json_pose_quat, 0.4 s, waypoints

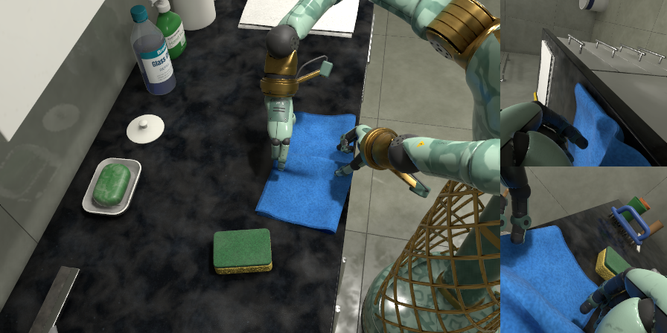R 355 -274 45, 0 0 -100, 67 74 0, 32, tips 12 9 105, 13 70 105, 5 37 62. L 277 -205 43, 41 -37 -83, 67 74 0, 30, tips 13 -10 104, 12 -69 106, 6 -36 63. Camera 641 166 724, -26 -53 -81, -85 53 -7
{"right": {"position": [0.355, -0.274, 0.045], "rotation": [0.001, 0.359, 0.933, 0.001], "gripper": 0.032, "thumb": [0.012, 0.009, 0.105], "index": [0.013, 0.070, 0.105], "middle": [0.005, 0.037, 0.062]}, "left": {"position": [0.277, -0.205, 0.043], "rotation": [0.272, 0.343, 0.893, -0.105], "gripper": 0.030, "thumb": [0.013, -0.010, 0.104], "index": [0.012, -0.069, 0.106], "middle": [0.006, -0.036, 0.063]}}

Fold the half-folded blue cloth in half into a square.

{"right": {"position": [0.354, -0.276, 0.037], "gripper": 0.025, "thumb": [0.012, 0.014, 0.105], "index": [0.013, 0.065, 0.105]}, "left": {"position": [0.279, -0.206, 0.035], "rotation": [0.273, 0.343, 0.893, -0.105], "gripper": 0.022, "thumb": [0.013, -0.015, 0.104], "index": [0.013, -0.065, 0.105], "middle": [0.006, -0.036, 0.062]}}
